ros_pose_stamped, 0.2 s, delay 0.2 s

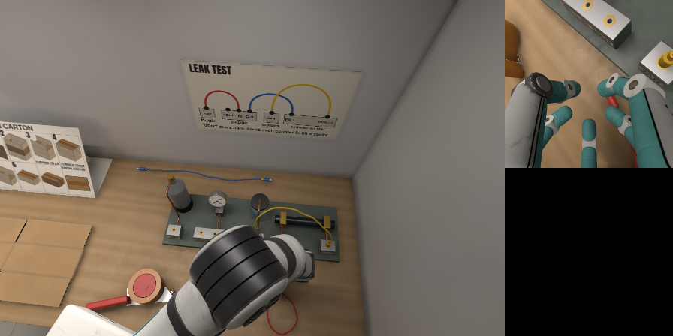R 445 -99 112, 0 58 -81, 2 -81 -58, 41, tips 0 -29 147, 28 -9 146, 17 23 147, -17 23 146, -27 -9 146. Base. Camera 235 -199 1069, 49 19 -85, 37 -93 0
pose: {position: {x: 0.4452, y: -0.0990, z: 0.1116}, orientation: {x: -0.952, y: -0.009, z: -0.001, w: 0.306}}
gripper: {position: 0.0414}
thumb: {thumb_x: 0.0000, thumb_y: -0.0287, thumb_z: 0.1465}
index: {index_x: 0.0279, index_y: -0.0088, index_z: 0.1463}
middle: {middle_x: 0.0167, middle_y: 0.0234, middle_z: 0.1465}
ring: {ring_x: -0.0166, ring_y: 0.0234, ring_z: 0.1465}
little: {little_x: -0.0275, little_y: -0.0089, little_z: 0.1464}
base: {forward: 0.0000, left: 0.0000, turn_left: 0.000}

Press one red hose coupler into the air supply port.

pose: {position: {x: 0.4561, y: -0.0976, z: 0.0498}, orientation: {x: -0.944, y: 0.009, z: -0.005, w: 0.330}}
gripper: {position: 0.0416}
thumb: {thumb_x: 0.0000, thumb_y: -0.0286, thumb_z: 0.1465}
index: {index_x: 0.0281, index_y: -0.0090, index_z: 0.1462}
middle: {middle_x: 0.0168, middle_y: 0.0237, middle_z: 0.1465}
ring: {ring_x: -0.0167, ring_y: 0.0236, ring_z: 0.1464}
little: {little_x: -0.0281, little_y: -0.0090, little_z: 0.1463}
